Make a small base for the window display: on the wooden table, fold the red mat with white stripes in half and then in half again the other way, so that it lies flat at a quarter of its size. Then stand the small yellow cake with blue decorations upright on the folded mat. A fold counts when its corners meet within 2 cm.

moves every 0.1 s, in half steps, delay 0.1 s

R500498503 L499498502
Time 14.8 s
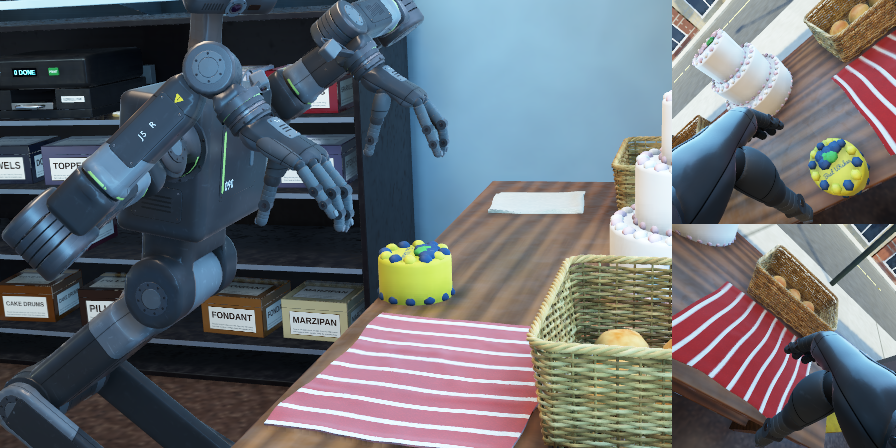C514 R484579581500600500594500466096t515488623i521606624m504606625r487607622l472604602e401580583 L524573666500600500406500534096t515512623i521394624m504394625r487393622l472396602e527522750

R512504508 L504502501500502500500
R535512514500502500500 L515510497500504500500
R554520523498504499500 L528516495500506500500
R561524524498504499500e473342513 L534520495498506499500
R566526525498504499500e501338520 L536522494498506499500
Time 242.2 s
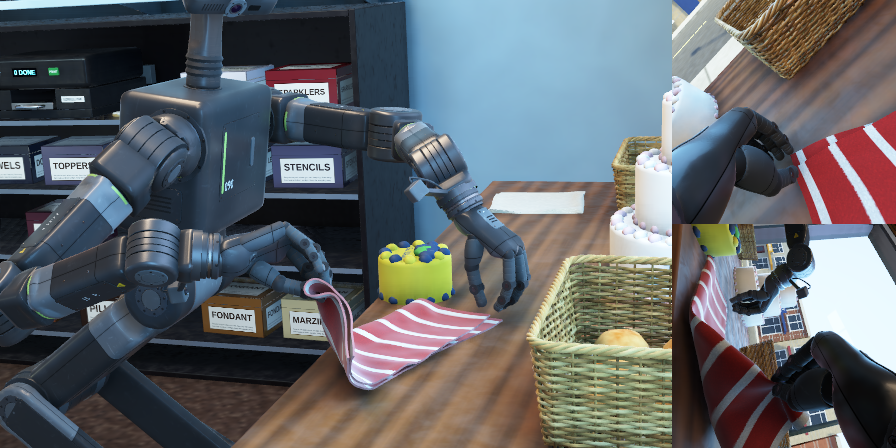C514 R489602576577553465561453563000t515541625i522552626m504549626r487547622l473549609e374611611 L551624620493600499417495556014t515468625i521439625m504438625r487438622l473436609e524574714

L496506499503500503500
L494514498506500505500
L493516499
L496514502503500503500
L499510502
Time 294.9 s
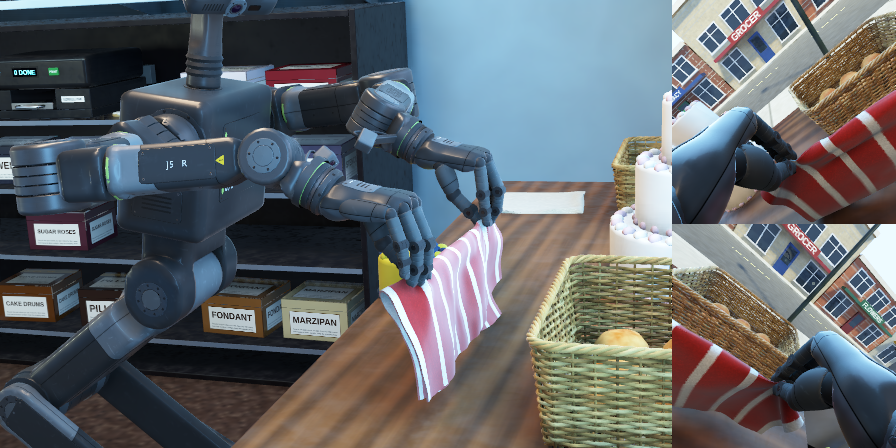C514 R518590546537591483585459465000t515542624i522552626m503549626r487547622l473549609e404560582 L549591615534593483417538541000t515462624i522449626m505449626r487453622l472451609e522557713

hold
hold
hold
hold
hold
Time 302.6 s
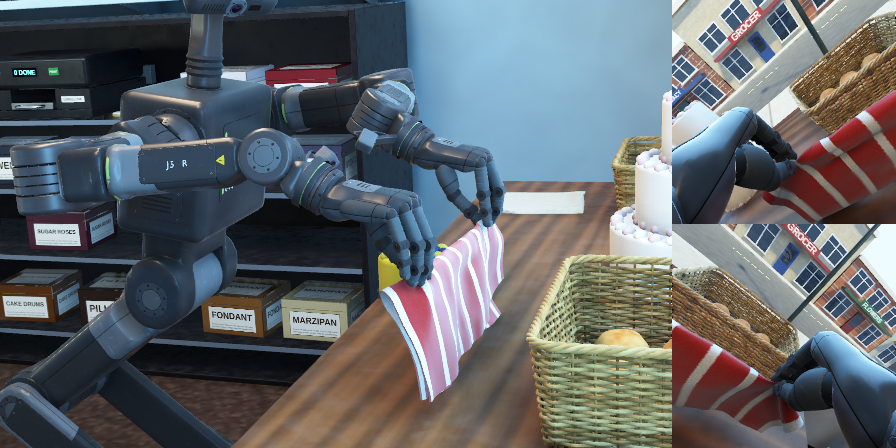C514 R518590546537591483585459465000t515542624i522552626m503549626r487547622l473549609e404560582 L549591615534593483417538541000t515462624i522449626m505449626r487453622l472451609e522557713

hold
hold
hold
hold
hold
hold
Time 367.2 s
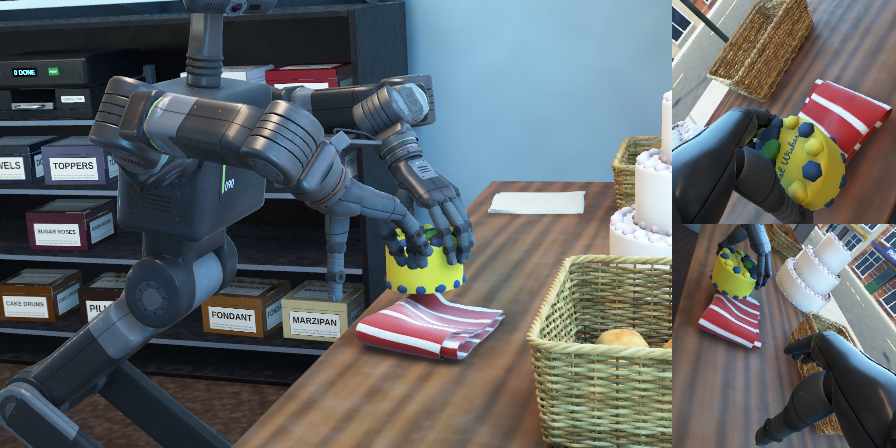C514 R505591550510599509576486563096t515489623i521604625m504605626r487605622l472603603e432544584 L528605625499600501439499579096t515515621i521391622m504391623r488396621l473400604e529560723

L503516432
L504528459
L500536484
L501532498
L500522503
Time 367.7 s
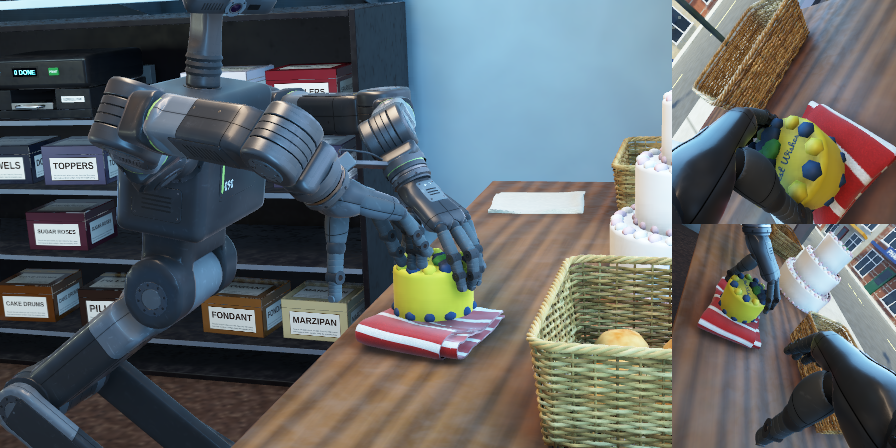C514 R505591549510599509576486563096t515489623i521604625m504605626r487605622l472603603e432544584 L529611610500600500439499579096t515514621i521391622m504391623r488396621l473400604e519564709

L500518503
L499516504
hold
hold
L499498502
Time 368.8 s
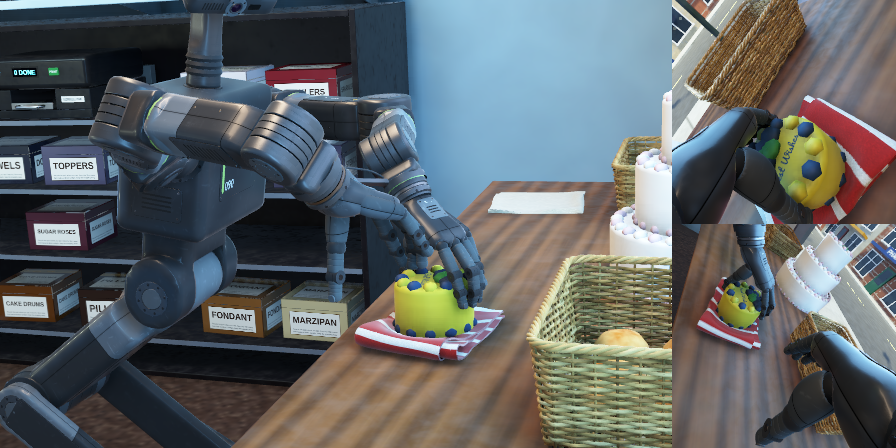C514 R505591549510599509576486563096t515489623i521604625m504605626r487605622l472603603e432544584 L529616610500600500439500579096t515514621i521391622m504391623r488396621l472399604e519567709

Lt500502499i500498499m500498499r500498500
Lt500503499i500498499m500497499r500497500l500499499
Lt500503498i500498498m500497498r500497500l500498499
Lt500504498i500494496m500494496r500493497l500494497
Lt501511494i500489493m500489493r500486491l501490493
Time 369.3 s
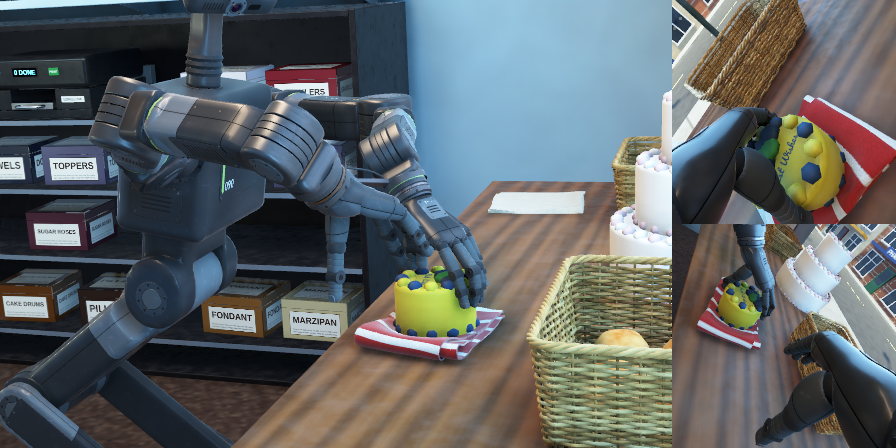C514 R505591549510599509576486563096t515489623i521604625m504605626r487605622l472603603e432544584 L529617610500600500439500579096t515518619i521388620m504388621r488392621l472397603e519567710

Li500491494m500490494r500488492l500487490
Lt500507495m500494496r500492494
Li500498498r500495496
Ll499496496
Ll499497497
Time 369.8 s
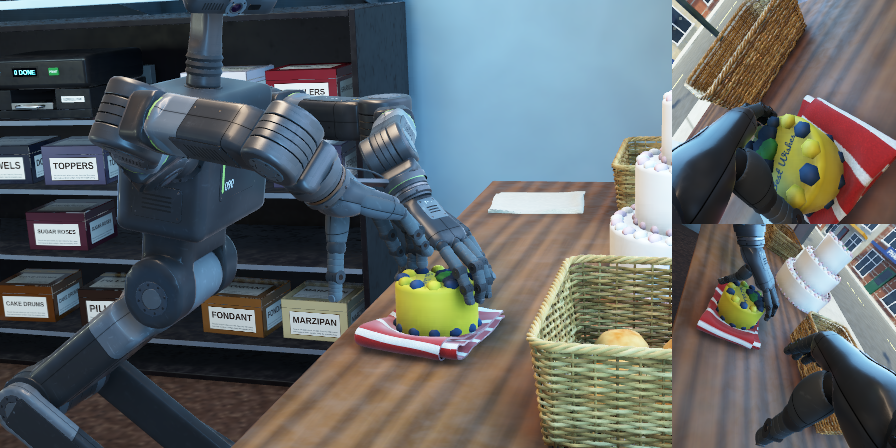C514 R505591549510599509576486563096t515489623i521604625m504605626r487605622l472603603e432544584 L529617610500600500439500579096t515529613i521378613m504377614r488377611l472383592e519567710

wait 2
L499494502
L499490502
L497480503
L499468504
L499446504
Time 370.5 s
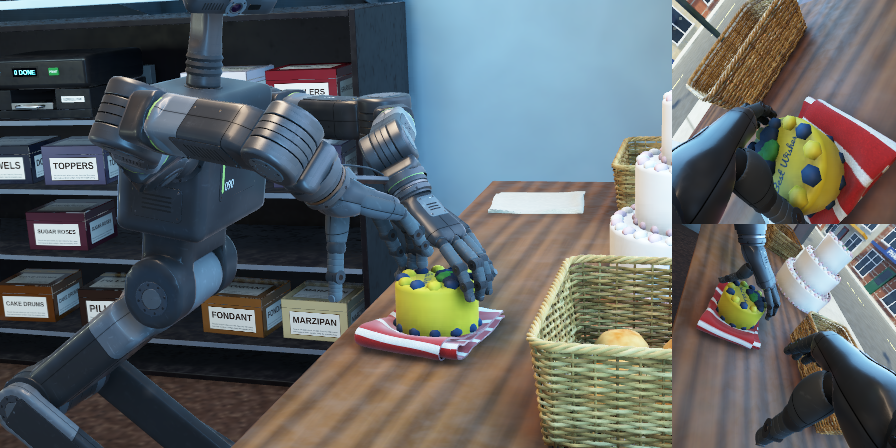C514 R505591549510599509576486563096t515489623i521604625m504605626r487605622l472603603e432544584 L529615610500600500439500579096t515529613i521377613m504377614r488376610l471381590e519566709

L500424506
L500408516
L502406534e512442523
L508434567e538452554
L514464597
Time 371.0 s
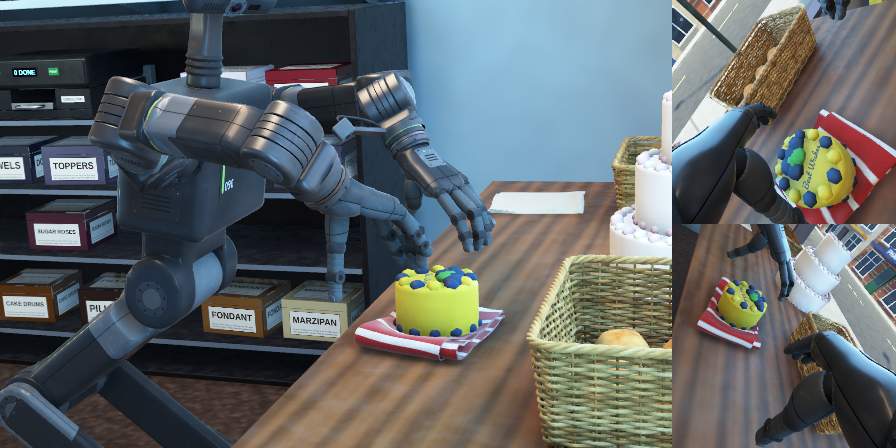C514 R505591549510599509576486563096t515489623i521604625m504605626r487605622l472603603e432544584 L530598612500600500439500579096t515529613i521377613m504377614r488376610l471381590e521555712

L517484612
L515488614
L514490612
L515490611
L515492611
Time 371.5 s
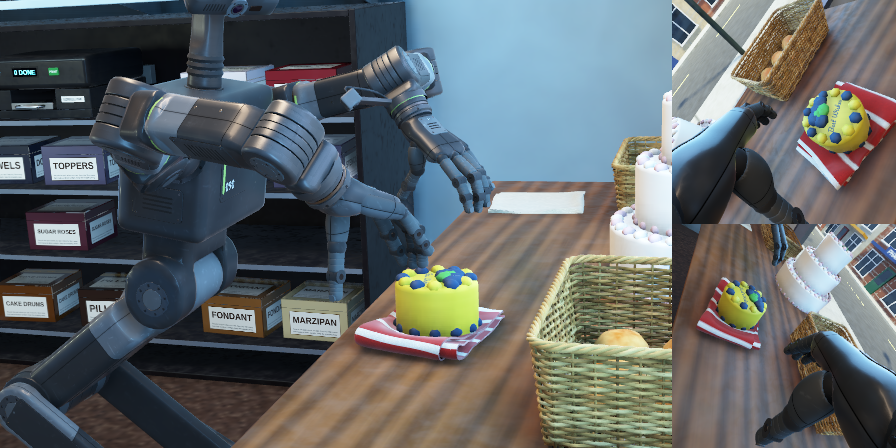C514 R505591550510599509576486563096t515489623i521604625m504605626r487605622l472603603e432544584 L533590637501600499439501579096t515529613i521377613m504377614r488376610l471381590e535550738

L515492605
L511492586
L507494559
L502498531
hold
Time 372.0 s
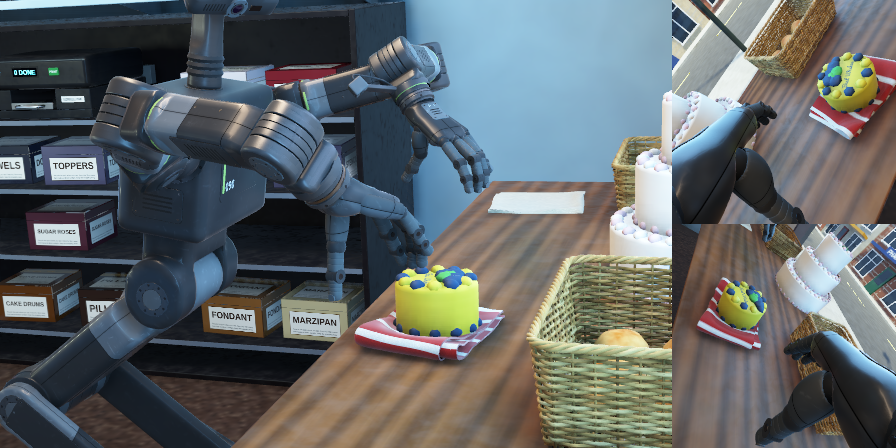C514 R505590550510599509576486563096t515489623i521604625m504605626r487605622l472603603e432544584 L537588663500600499439501579096t515529613i521377613m504377614r488376610l471381590e540550760

hold
hold
hold
hold
hold
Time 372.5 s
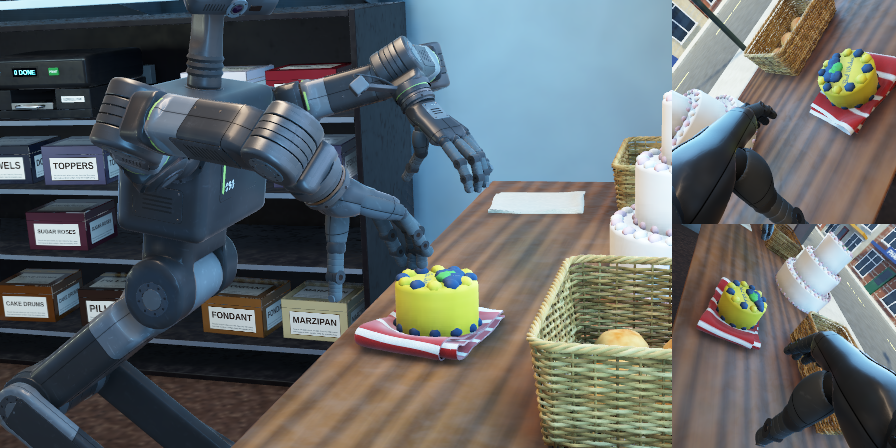C514 R505591550510599509576486563096t515489623i521604625m504605626r487605622l472603603e432544584 L537588664500600500439500579096t515529613i521377613m504377614r488376610l471381590e540550761

hold
hold
hold
hold
hold
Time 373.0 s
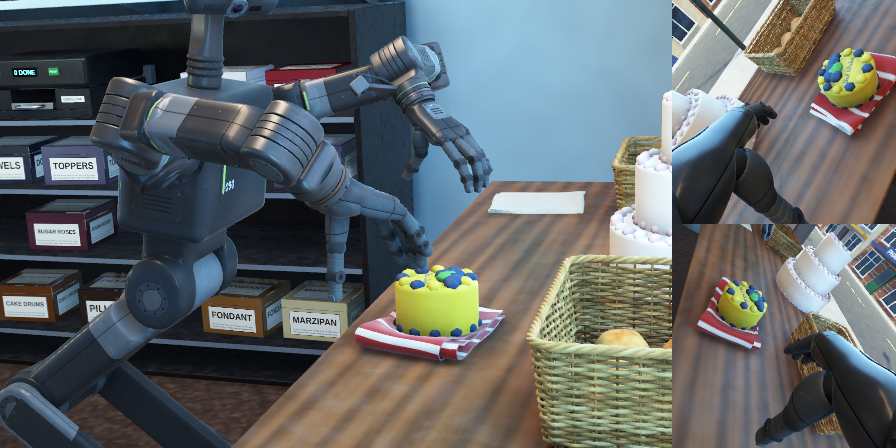C514 R505591550510599509576486563096t515489623i521604625m504605626r487605622l472603603e432544584 L537589664500600500439500579096t515529613i521377613m504377614r488376610l471381590e540550761

done
